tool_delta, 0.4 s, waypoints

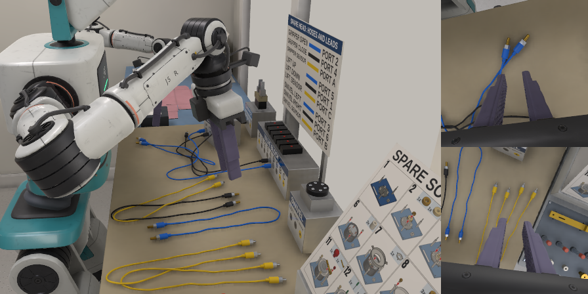R 22 395 730, 18 98 8, 39 0 -92, 27. L -224 576 1409, -14 98 -12, -14 10 99, 27. Base. Camera 1497, 0 43 90, 100 -1 0

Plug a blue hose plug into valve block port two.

R499500501 L511495502499501510500 B500500500
